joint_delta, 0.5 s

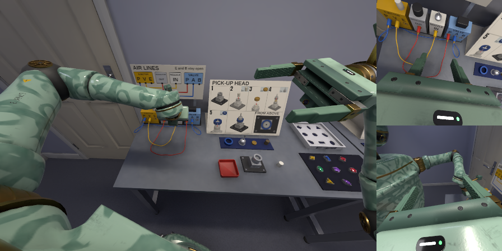R joints 61 21 -21 103 -84 100 -75, 395 -45 452, -43 90 -7, 89 44 11, 110. L joints 103 48 -107 122 -160 98 70, 519 227 188, 55 18 -81, 32 -95 0, 60. Torso joints 311. Base. Camera 152 29 569, 65 25 -71, 36 -93 0

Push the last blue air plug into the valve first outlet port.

done
